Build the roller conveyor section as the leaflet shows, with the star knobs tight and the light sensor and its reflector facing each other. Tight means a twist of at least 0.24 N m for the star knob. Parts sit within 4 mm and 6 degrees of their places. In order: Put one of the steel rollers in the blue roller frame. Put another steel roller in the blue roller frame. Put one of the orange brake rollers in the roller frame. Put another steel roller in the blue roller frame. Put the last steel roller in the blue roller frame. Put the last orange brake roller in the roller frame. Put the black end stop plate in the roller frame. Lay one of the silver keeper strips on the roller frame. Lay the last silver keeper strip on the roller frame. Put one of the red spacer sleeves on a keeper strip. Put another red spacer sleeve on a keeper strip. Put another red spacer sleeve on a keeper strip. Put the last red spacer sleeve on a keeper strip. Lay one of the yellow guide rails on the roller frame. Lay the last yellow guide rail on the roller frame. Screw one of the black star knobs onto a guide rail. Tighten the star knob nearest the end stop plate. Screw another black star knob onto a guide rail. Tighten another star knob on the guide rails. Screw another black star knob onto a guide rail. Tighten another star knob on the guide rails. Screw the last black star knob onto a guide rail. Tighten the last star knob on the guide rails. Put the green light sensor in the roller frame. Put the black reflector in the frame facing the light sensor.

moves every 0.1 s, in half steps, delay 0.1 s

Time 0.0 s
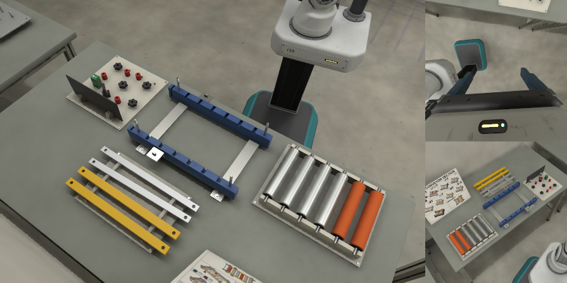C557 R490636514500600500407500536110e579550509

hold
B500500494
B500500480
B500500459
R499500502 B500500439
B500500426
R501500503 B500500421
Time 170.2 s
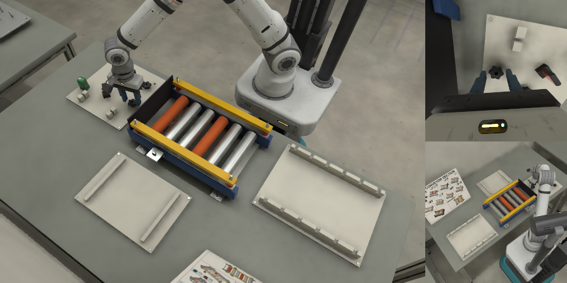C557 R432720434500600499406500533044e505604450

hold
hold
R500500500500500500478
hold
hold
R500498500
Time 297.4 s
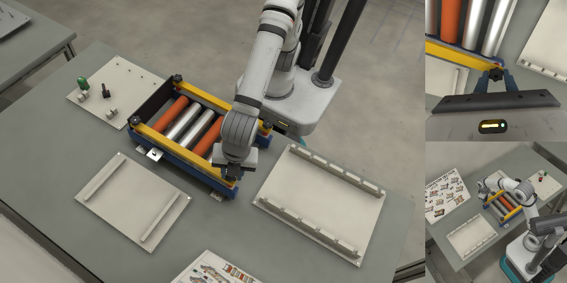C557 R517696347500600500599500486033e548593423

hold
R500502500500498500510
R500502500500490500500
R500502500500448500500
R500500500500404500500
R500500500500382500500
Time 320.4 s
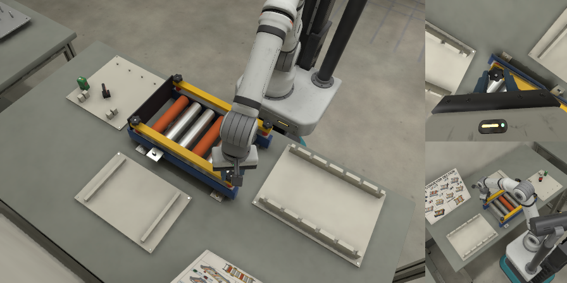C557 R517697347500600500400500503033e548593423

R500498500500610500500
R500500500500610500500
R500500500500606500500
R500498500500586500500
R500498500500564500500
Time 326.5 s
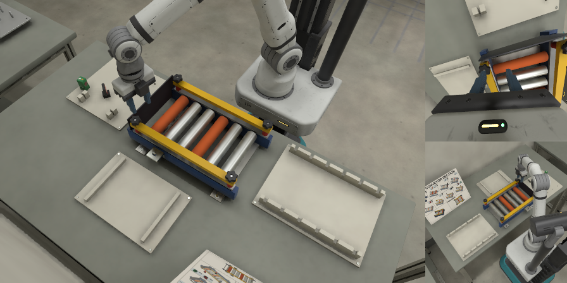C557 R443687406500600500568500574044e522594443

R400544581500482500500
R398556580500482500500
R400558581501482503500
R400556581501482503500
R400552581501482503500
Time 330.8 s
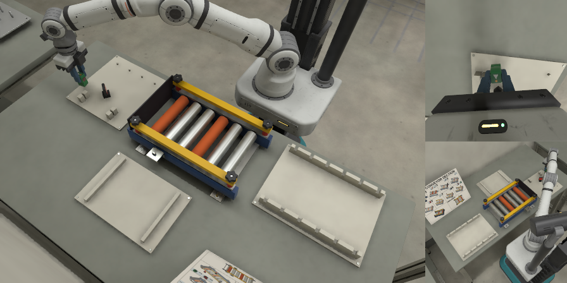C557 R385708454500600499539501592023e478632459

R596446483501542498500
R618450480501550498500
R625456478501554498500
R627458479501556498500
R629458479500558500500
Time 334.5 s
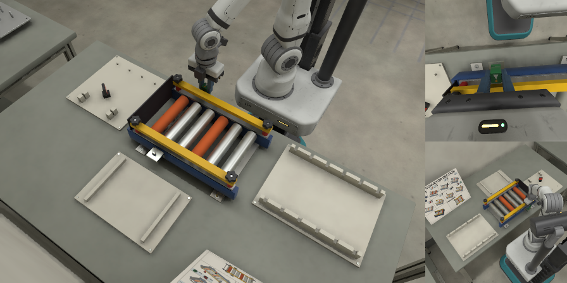C557 R499704436500600501584500445023e563583462

R500512500
hold
R500500500
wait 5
R500506500
R500512500
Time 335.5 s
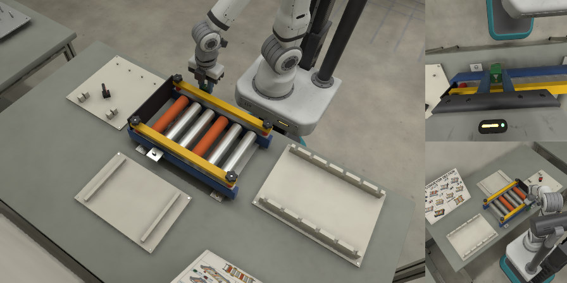C557 R499706436500600501584501445023e562583462

R500514500
R500518500
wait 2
R498510499
R498502499
R498498499
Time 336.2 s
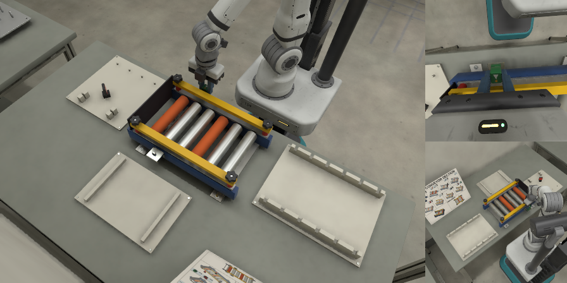C557 R499706436500600501584500445023e561583462

R498496499
hold
R498494499
hold
hold
hold
R500500500
hold
hold
hold
R500500500500500500523
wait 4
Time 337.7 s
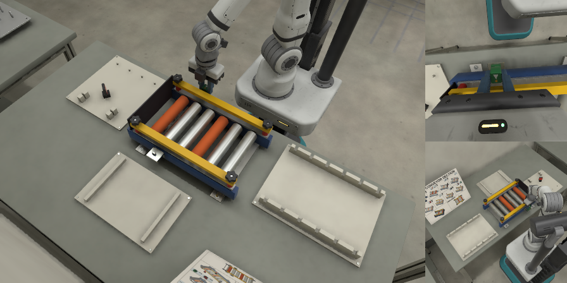C557 R499706436500600501584500445025e562583462

hold
hold
hold
R500490500
R500466500
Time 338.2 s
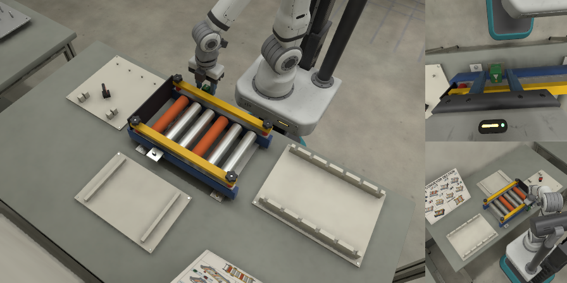C557 R499705436500600501584500445046e562583462

R496446501500498500500
R489436503501492498500
R470440503501478498500
R441450506500454500500
R417464509500436500500
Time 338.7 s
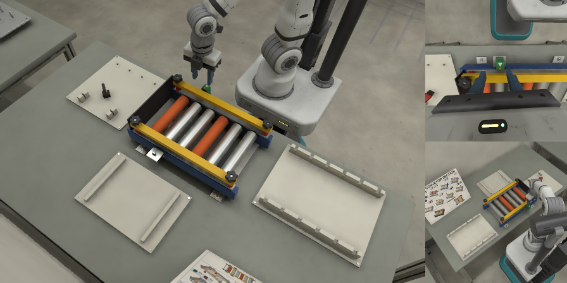C557 R494691437500600501590500456046e568583464

R401478512500426500500
R397486512500422500500
R397488512500422500500
R398492510502422501500
R398506510502420501500
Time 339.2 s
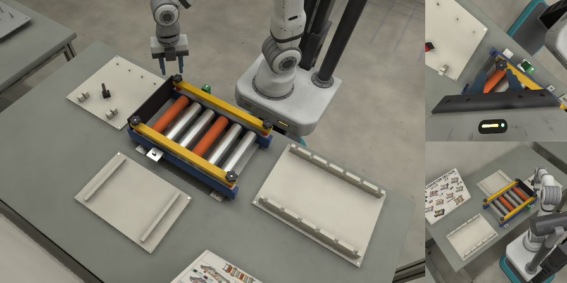C557 R468686439500600501597499523046e551584459

R398522510500420500500
R397538512499422502500
R397548512499422502500
R398552510500420500500
R398554510500420500500
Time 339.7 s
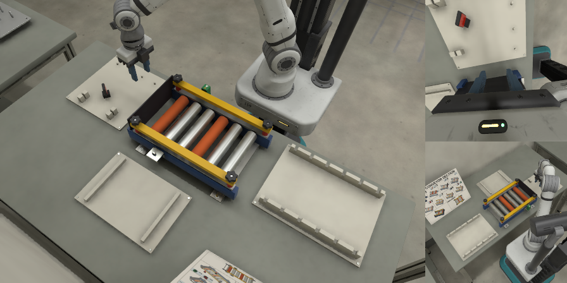C557 R438696442501600501551499586046e519594455

R398554510499420502500
R399544511499422502500
R404524510499426502500
R415508508499436502500
R435500506499450502500
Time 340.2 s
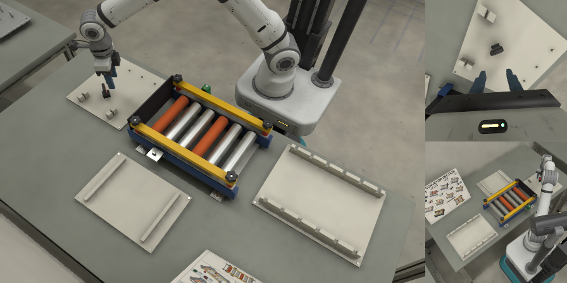C557 R412705445500600500485500599046e497609455

R454500504500464500500
R476498503500480500500
R489498503501492503500
hold
R500500500500498500500
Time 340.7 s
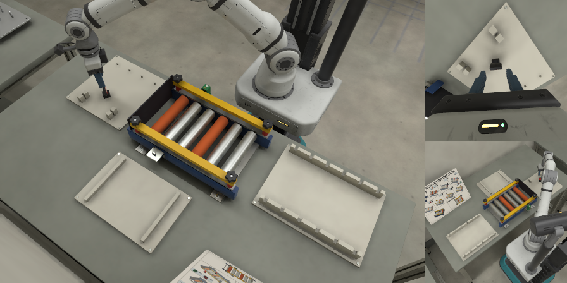C557 R406705445500600500468499595046e493614455

hold
R500500500
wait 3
R501516498
R501534498
R500546500
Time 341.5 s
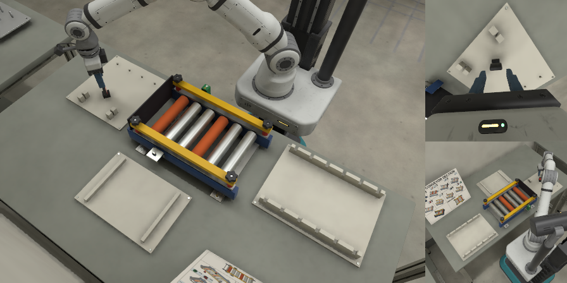C557 R406707445500600500467500594046e492615455

R500544500499500502500
R500536500
R500524500
R500512500
hold
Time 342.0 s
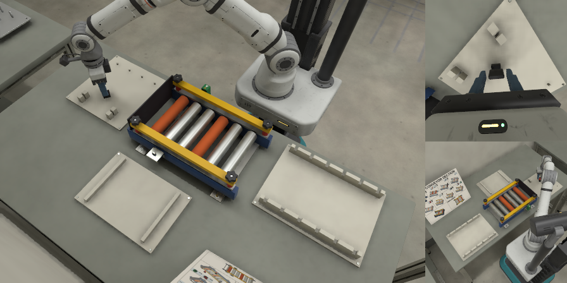C557 R406716445499600500467500594046e490617454

R500500500
hold
R500500500500500500477
hold
hold
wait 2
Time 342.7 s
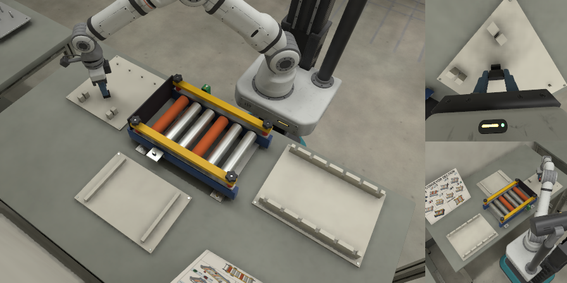C557 R406717445499600500467500594033e489617454

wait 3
R500498500
R503492499
R507468492500498500500
R518442478500494500500
R538428449500486500500
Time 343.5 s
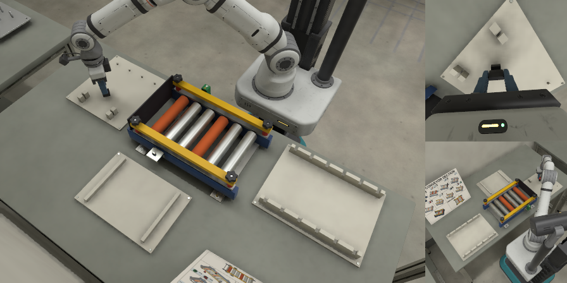C557 R407711443499600500465500594033e493614454

R557428422500480500500
R569430405501476498500
R573430400501474498500
R576430399498472499500
R576428397498472499500
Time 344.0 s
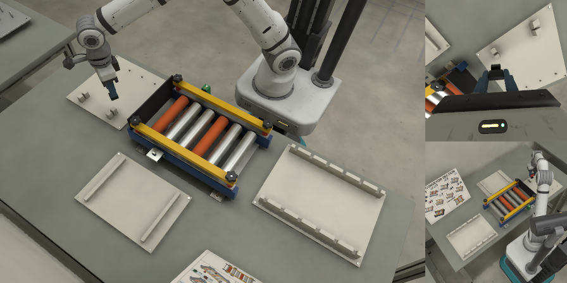C557 R425692419499600500446499584033e509601446

R576428397499472497500
R576434397501472498500
R576460397500474500500
R576486399498474499500
R570506403499474497500
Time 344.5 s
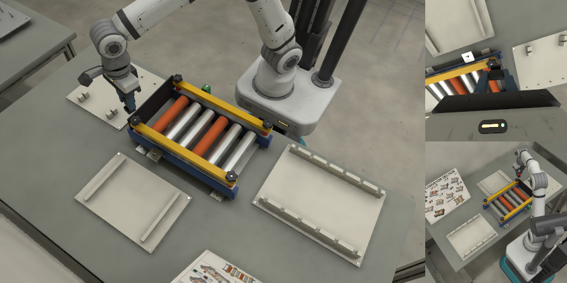C557 R446679392499600500427499568033e523595438

R563512411500476500500
R552520426500480500500
R538528447498486499500
R521554469498492499500
R511576485
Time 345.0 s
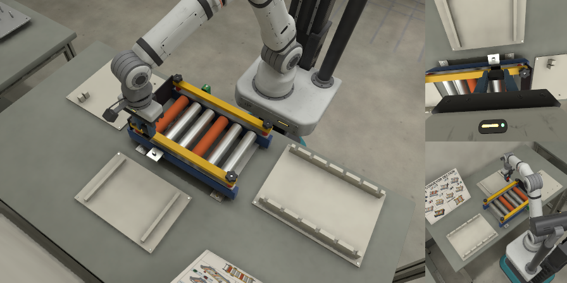C557 R458686375499600500417500555033e526596431

R504578495
R500562500
R499538502
R500520500
hold
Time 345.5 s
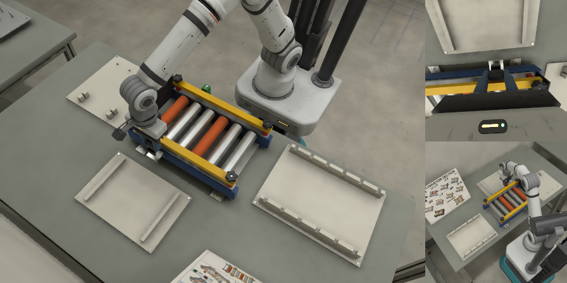C557 R458701374499600500417500555033e523599428

hold
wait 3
R500502500
R500506500501498498500
R499510502
R499512502
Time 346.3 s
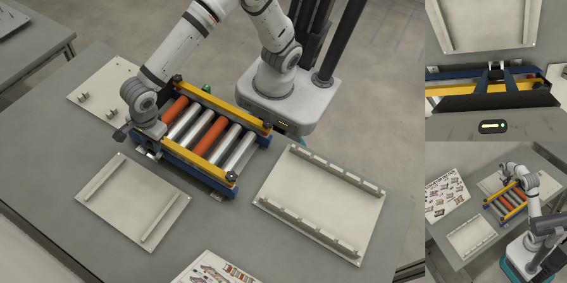C557 R458702374500600500416500555033e522599428

R500512500
R500512500
R500512500
R500510500
R500510500
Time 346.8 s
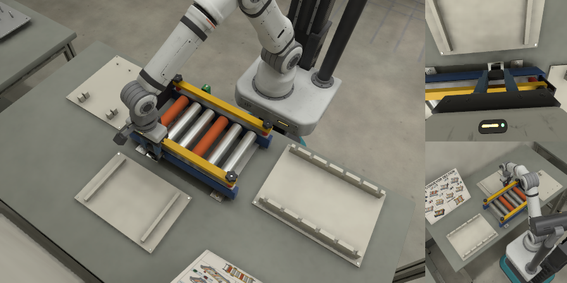C557 R458705375500600500416500555033e521600427

R500510500
hold
hold
R500508500
R500514500
R500518500
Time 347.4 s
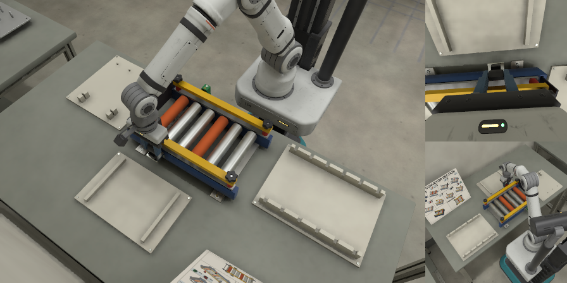C557 R458706375500600500416500555033e521601426

R500520500
hold
hold
R500510500
R500502500
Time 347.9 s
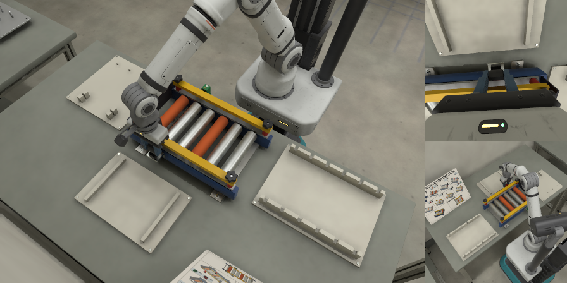C557 R458706375500600499416500555033e521601426

R500498500
R500494500
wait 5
R500498500500500500500
hold
hold
hold
R500500500
hold
hold
hold
R500500500500500500513
hold
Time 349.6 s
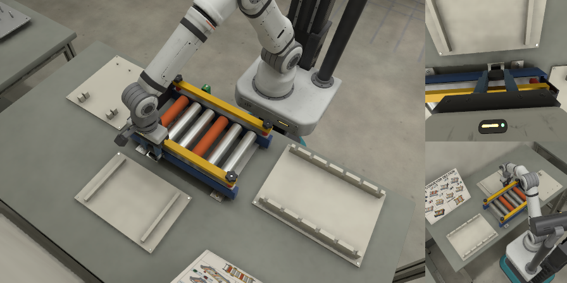C557 R458706375500600500416500555033e521601427

hold
hold
R500494500
R500472500
R501448503
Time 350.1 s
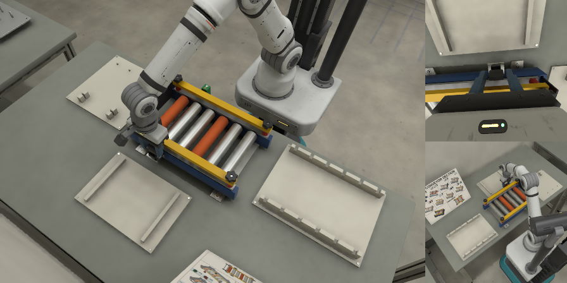C557 R458704374500600500416500555046e521600427

R509432511
R517424525
R534420549
R550420573
R558420585
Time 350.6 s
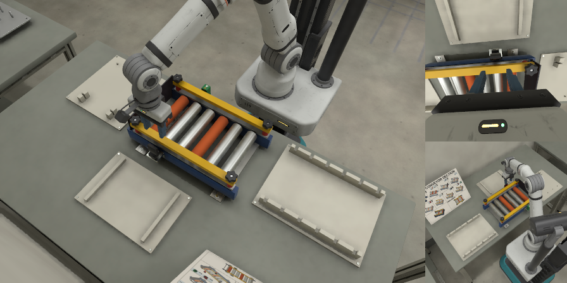C557 R463686382500600499416500555046e529594435

R557420582
R547422568
R536424552
R522432530
R510444514
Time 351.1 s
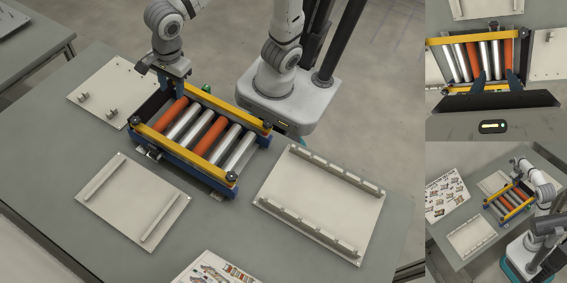C557 R476664400500600499416500555046e551584453

R503464505
R499482502
R500492500
hold
hold
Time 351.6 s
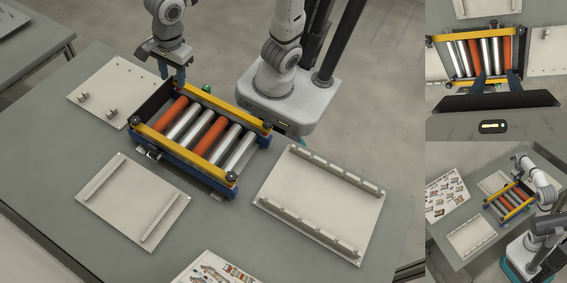C557 R476658401500600500416500555046e552584454

hold
hold
hold
hold
hold
